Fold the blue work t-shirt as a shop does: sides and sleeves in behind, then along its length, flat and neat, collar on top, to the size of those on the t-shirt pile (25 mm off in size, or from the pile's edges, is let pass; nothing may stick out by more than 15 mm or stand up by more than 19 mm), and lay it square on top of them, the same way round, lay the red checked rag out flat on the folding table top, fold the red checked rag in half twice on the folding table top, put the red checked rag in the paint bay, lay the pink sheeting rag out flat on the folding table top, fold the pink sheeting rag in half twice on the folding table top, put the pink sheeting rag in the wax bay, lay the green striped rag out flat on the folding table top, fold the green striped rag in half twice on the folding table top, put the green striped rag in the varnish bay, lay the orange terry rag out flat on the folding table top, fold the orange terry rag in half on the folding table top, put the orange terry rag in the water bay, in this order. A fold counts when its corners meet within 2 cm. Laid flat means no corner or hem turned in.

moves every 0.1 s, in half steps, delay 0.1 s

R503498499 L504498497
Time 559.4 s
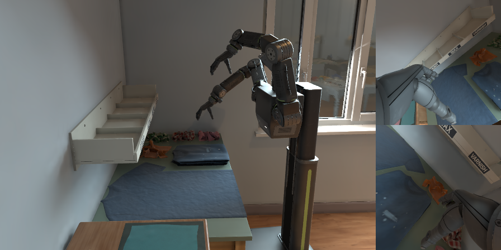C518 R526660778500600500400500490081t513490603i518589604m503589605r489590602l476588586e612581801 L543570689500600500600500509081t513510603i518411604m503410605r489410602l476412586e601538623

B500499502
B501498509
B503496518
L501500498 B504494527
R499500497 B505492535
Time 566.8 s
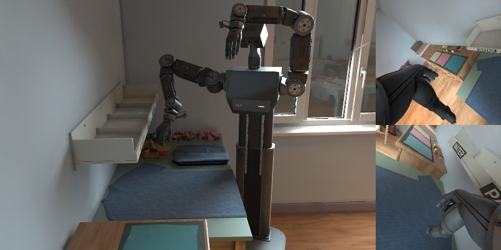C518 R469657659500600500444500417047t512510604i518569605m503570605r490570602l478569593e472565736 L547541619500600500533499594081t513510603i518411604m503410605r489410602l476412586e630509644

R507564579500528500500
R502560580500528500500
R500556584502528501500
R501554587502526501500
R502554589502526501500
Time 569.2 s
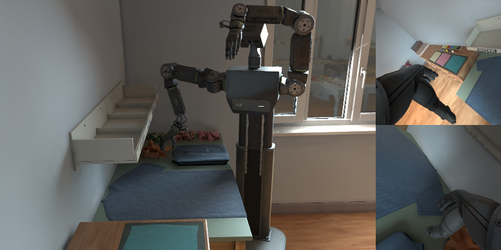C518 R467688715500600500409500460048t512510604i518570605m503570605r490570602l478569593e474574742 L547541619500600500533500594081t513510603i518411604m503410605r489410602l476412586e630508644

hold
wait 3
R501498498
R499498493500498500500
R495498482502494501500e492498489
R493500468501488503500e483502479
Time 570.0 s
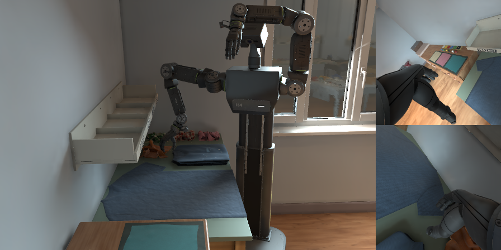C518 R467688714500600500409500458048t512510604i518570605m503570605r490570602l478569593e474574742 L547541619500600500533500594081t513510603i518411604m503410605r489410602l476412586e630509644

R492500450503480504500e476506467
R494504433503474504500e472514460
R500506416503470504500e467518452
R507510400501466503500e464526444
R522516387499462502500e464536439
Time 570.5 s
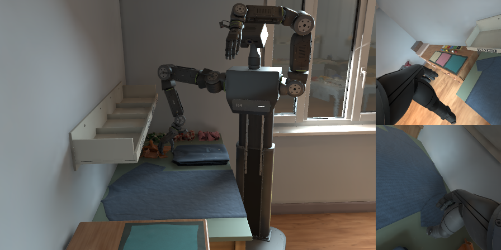C518 R466689702498600502416499445048t512510604i518570605m503570605r490570602l478569593e468577733 L547541619500600500533500594081t513510603i518411604m503410605r489410602l476412586e630509644

R539522375498460499500e465548437 Le498500499
R560526367495460496500e471562440
R580526361493462492500e476574442
R598524360491464491500e486582445
R614520365488468488500e495594454
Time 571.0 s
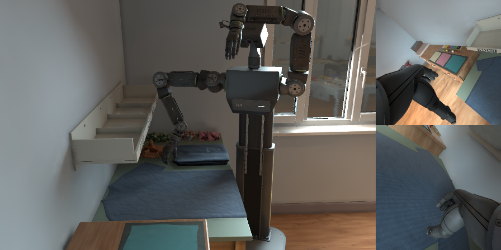C518 R476694675500600499435499424048t512510604i518570605m503570605r490570602l478569593e462589721 L547541619500600500533500594081t513510603i518411604m503410605r489410602l476412586e630509644

R621514373486474487500e507602470
R622506385485482484500e520608490
R613498396483490483500e532608506
R597488411484498482500e543604520
R571482427485504484500e556596537
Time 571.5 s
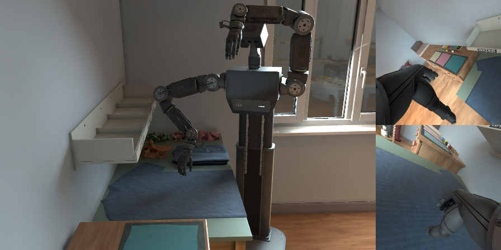C518 R502696648512599490447498415048t512510604i518570605m503570605r490570602l478569593e466611718 L547541619500600500533500594081t513510603i518411604m503410605r489410602l476412586e630509645

R543480445490512489500e564586552
R513480467493518492500e572574567
R483482490496524494500e579558577
R457484513501528498500e584544585
R437488537505530503500e585528588
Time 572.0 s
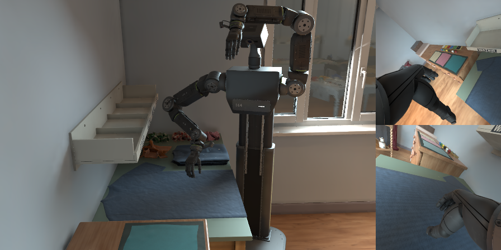C518 R505692641518597484437499422048t512510604i518570605m503570605r490570602l478569593e480626731 L547541619500600500533499594081t513510603i518411604m503410605r489410602l476412586e630509645

R422490558509532509500e585514588
R413492577513532510500e584502585
R410492588514530513500e580492579
R413492596516528514500e574484572
R421490598517524515500e566478562
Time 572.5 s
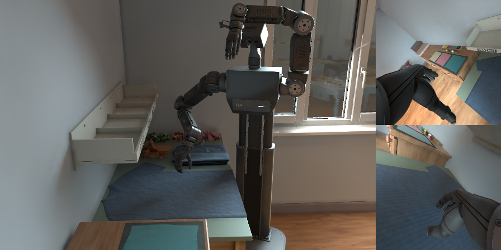C518 R487691656509599489422501437048t512510604i518570605m503570605r490570602l478569593e496626748 L547541619500600500533499594081t513510603i518411604m503410605r489410602l476412586e630509645

R432488594518522513500e558478551
R444486582516518512500e547478542
R455488567513514510500e537482530
R469490547510508507500e526486521
R483494527506506505500e515494511
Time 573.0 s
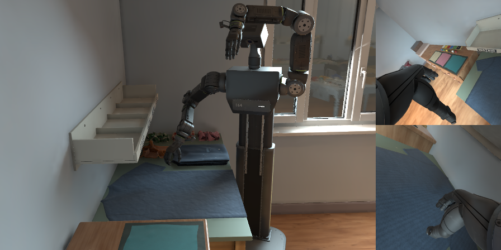C518 R475689673502600499415501447048t512510604i518570605m503570605r490570602l478569593e505621757 L547541619500600500533500594081t513510603i518411604m503410605r489410602l476412586e630509645

Re506498505
hold
hold
R503498499
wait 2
L501502498502500501500
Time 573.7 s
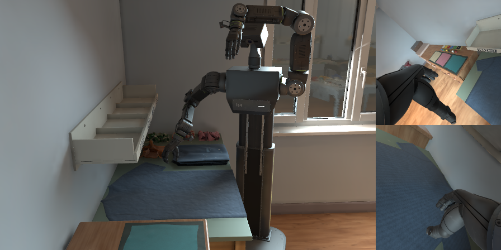C518 R474688674500600500414500448048t512510604i518570605m503570605r490570602l478569593e506621757 L547541619500600500533500594081t513510603i518411604m503410605r489410602l476412586e630508645

L497512496506498501500
L490528493512494503500
L482548487520488505500e479512464
L472568485528484506500e471518449
L466590484537478506500e462526434
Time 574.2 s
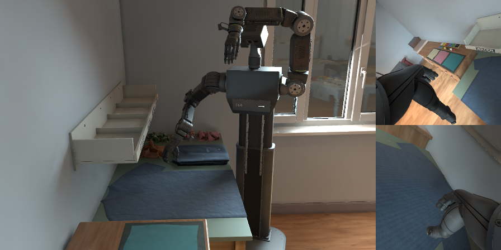C518 R474688674500600500414500448048t512510604i518570605m503570605r490570602l478569593e506621757 L543550618497599513527489596081t513510603i518411604m503410605r489410602l476412586e627510640

L460610486544474505500e456532424
L458630491551466504500e449544415
L458650500559460501500e442556407
L461668513565452497500e438572401
L465684528570444491500e433588398
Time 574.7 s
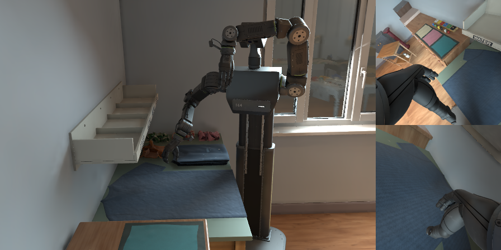C518 R474688674500600500414500448048t512510604i518570605m503570605r490570602l478569593e506621757 L533579618488587548502452587081t513510603i518411604m503410605r489410602l476412586e617519622

L474696545571434480500e428606398
L490710568572428468500e424626403
L508718592569422451500e419644414
L531720618566420434500e420664425
L549710646561422420500e421680443
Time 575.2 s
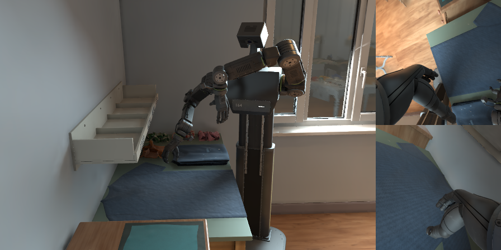C518 R474688674500600500414501448048t512510604i518570605m503570605r490570602l478569593e506621757 L531618633476562574452426547081t513510603i518411604m503410605r489410602l476412586e601545603

L557686677562424414500e431694459
L547644703569424419500e448700474
L514588716581416434500e475706484
L467526703594398451500e507708490
L420474657601378463500
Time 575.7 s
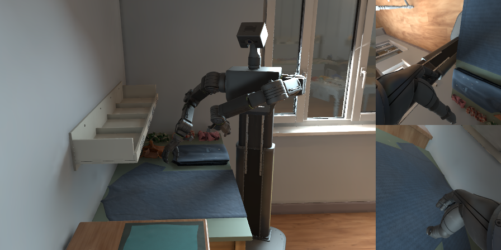C518 R474688674500600500414501448048t512510604i518570605m503570605r490570602l478569593e506621757 L535644674455535582414458471081t513510603i518411604m503410605r489410602l476412586e591586596

L390446590600364465500
L381448518596360461500
L393472459589362451500
L418510420583366440500
L449548401577374430500
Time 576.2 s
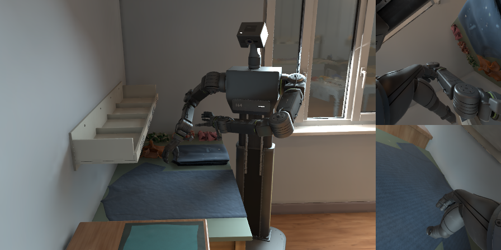C518 R474688674500600500414501448048t512510604i518570605m503570605r490570602l478569593e506621757 L509637676405524518489530405081t513510603i518411604m503410605r489410602l476412586e605621600

L486584398572384421500
L521612408568396417500
L553630425562408414500e590602577
L578636446556420413500e586588580
L598634466550430415500e581572577
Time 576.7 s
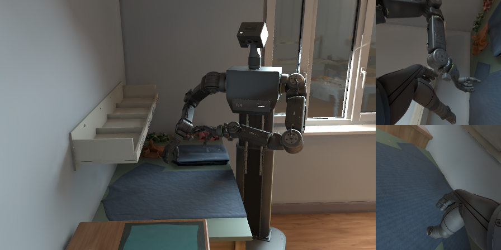C518 R474688674500600500414501448048t512510604i518570605m503570605r490570602l478569593e506621757 L514659659431571484565549442081t513510603i518411604m503410605r489410602l476412586e622644613

L609624485542440420500e574558574
L613610500536450427500e565546568
L610592510531460433500e556536559
L603574515525470441500e547526551
L590558515521476450500e538518542
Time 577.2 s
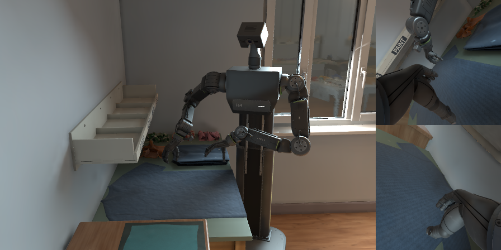C518 R474688674500600500414500448048t512510604i518570605m503570605r490570602l478569593e506621757 L539683660484599494597515483081t513510603i518411604m503410605r489410602l476412586e636653627

L573542514514484460500e529512533
L552528511509488471500
L532516506
L517506501502498492500
L507502499
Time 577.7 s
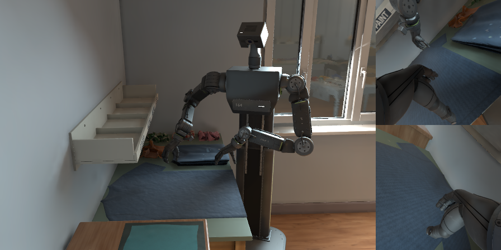C518 R474688674500600500414500448048t512510604i518570605m503570605r490570602l478569593e506621757 L548688663500600500599500490081t513510603i518411604m503410605r489410602l476412586e640655632

hold
L501500498500500500500
hold
hold
hold
L503498499
L504498500
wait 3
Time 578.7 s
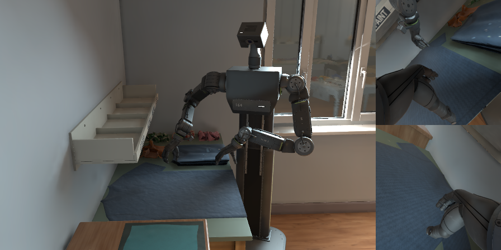C518 R474688674500600500414500448048t512510604i518570605m503570605r490570602l478569593e506621757 L548688662500600500599500490081t513510603i518411604m503410605r489410602l476412586e640655632

R496498509t500503500i500498500m500498500r500498500l499505498e509498504 L505500504t500498501i500502501m500502500r500502500l500501501
R487500518t501504500m500499500r500496500l499499498e517498510 L506500511t500493501i500507501m500508500r500508500l500506503
R478502534500504500500t501516498i500492499m500496499e530496516 L508502521t500489501i500512501m500512500r500512500l500509504
R469504547500506500500t500501500i500499500m500499500l499500499e540496519 L507504532t500488500i500512500m500512500r500512500
R459508560500508500500t501512498i500493499m500496499l500500499e551498519 L509506542t500488500i500511500m500512500r500512500l500506503
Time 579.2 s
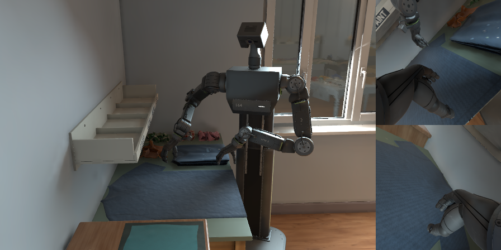C518 R470689680501600500413501450035t513518604i518565605m503567605r490566602l477569592e510620759 L549689666500600500599500490062t513498604i518424605m503423605r490423602l476421590e641656634

R450514569500508500500t500494501i500501501m500499501e555504515 L508510548500502500500t500488500i500511500m500512500r500512500l501508502
R442516572499510502500e551510508 L509514551t500495500i500503500m500502500r500507500l501508502
R438518572499510502500e545516503 L511518552t501484498i500508499m500504499r500505500l500509501
R438520572499512502500e537520497 L512522550502502501500t500497500i500503500m500504500l500504500
R438522572499512502500e529522494 L512524550t500490499i500507500m500505500r500502500l500503500
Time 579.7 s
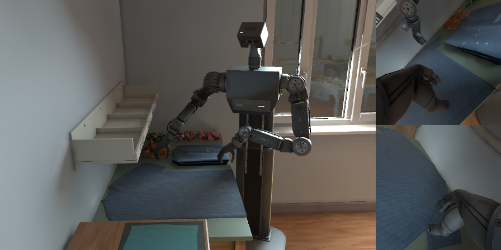C518 R459692693501600500411501455039t513514605i518565606m503566605r490566602l477568591e519622761 L550692675500600500599500489038t513484604i518434605m503432605r490433602l477431592e641658640

R438524572501512503500e523526489 L509526546t499504501i500500501m500501501
R435526573502512501500e516530485 L509528546i500499500m500501500
R434530571502512501500e507536479 L507532545i500498500
R433534568500512500500e498538475 L506534545t500502500
R433540564500512500500 L506538545
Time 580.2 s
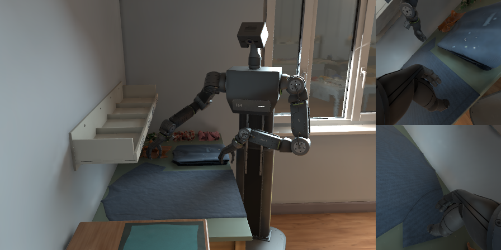C518 R445698708501600500407501463039t513514605i518565606m503566605r490566602l477568591e522627758 L552698685500600500599500488040t512487605i518434605m503434605r490434602l477432592e641660647

R435542558501514503500 L507542541
R441540550501512503500 L508542539
R451536543502510501500 L506540534
R463528531502508501500 L503532526
R474522523502506501500 L500524518
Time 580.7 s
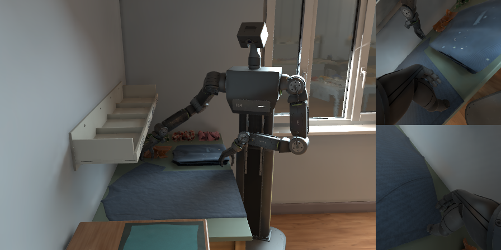C518 R432707719501600499404501470039t513514605i518565606m503566605r490566602l477568591e515630755 L552707693500600500599500488040t512487605i518434605m503434605r490434602l477432592e642660653

R483512512 L502514510
hold
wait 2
L501500498
hold
hold
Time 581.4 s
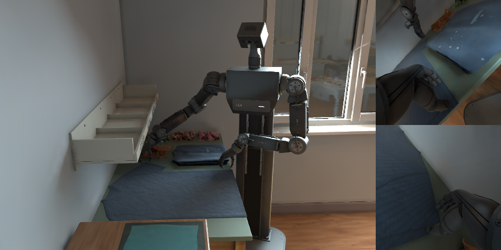C518 R431708720501600500404500471039t513514605i518565606m503566605r490566602l477568591e513630753 L552708694500600500599500488040t512487605i518434605m503434605r490434602l477432592e642660654

R503500499
R503504499 L501506498
R503510499500502500500 L499512497
R503514499 L499516497
R503514499 L496518498498502499500
R503514499 L499518497
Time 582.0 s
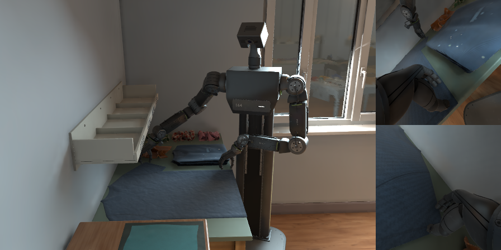C518 R431710720501600500404501472039t513514605i518565606m503566605r490566602l477568591e513631753 L552711694500600500599500488040t512487605i518434605m503434605r490434602l477432592e641661654

R503514499 L499518497
R503510499
hold
hold
hold
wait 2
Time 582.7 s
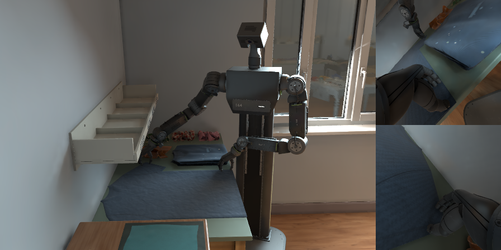C518 R431713720501600500404501472039t513514605i518565606m503566605r490566602l477568591e513632752 L552713694501600499599499487040t512487605i518434605m503434605r490434602l477432592e640661654

R500502500 L501502498
R501504498 L501504498
R501504498 L501506498
R501506498 L501508498t500499500
L501506498
Ri500501500
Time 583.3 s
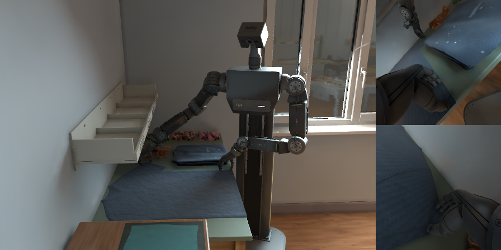C518 R431713720500600500404500472040t513513605i518565606m503566605r490566602l477568591e513632751 L552713694500600499599499487041t512488604i518435605m504435605r490434602l477432592e640661654

R502504501t500499500 L501504498
hold
Lm500499501
Ri500501500 L501506498
R501504498502502501500 Lt501498500
Ri500501500
Ri500501500
R502504501500500500500i500502500
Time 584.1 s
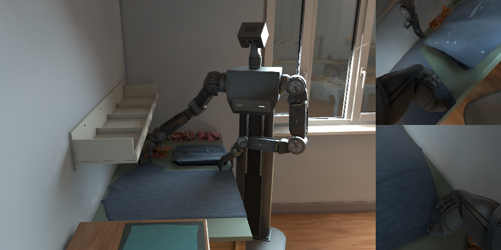C518 R431713720500600500404500473040t512513605i518565605m503566605r490566602l477568591e513633751 L552713694500600499599499487040t513488604i518435605m504435605r490434602l477432592e640661655

Lm499499501
Ri500502499
hold
Rt500505500i500496500m500495500r500495500l500494500 Lt500494500i500505500m500505500r500505500l500504500
L501504498t500495500
R501504498m500495500r500495500l500494500 Lt500495500i500505500m500505500r500505500l500504500
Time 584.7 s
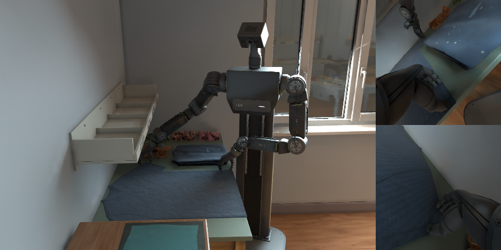C518 R431713720500600500404500473038t513514605i518565605m504564605r490564602l477565591e513633751 L552713694500600499599500487037t512486605i518437605m503436605r490436602l477434592e640661655

Rt500505500i500496500m500495500r500495500l500494500 Lt500495500i500505500m500505500r500505500l500504500
Ri500496500m500495500r500495500 L501506498i500506500m500505500r500505500l500504500
Rt500505500i500496500m500495500r500495500l500495500 Lt500495500i500506500m500505500r500505500l500504500
Rt500505500i500496500m500495500r500495500l500496500 Lt500494500i500506500m500505500r500505500l500504500
Rt500506500i500496500m500495500r500495500l499496500 L501504498t500494500i500506500m500505500r500505500l500505500
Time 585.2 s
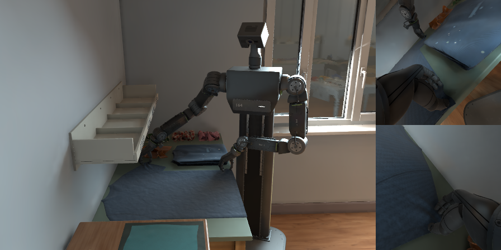C518 R431713720500600500404500473028t512517605i518559605m504557605r490556602l477557591e513633751 L552713694501600499599499487029t512485605i517444606m503443605r490443602l477440592e640661655

Rt500506500i500496500m500495500r500495500l500496500 Lt500499500i500506500m500505500r500505500l500505500
Rt500507500i500496500m500495500r500495500l500496500 Li500507500m500505500r500505500l500505500
Rt500507499i500496500m500495500r500495500l500496500 Li500507500m500505500r500505500l500505500
Rt501508499i500496500m500495500r500495500l500496500 Li500507500m500506500r500505500l500505500
Rt501508499i500496500m500495500r500495500l500496500 L503506499i500508499m500506500r500506500l500505500
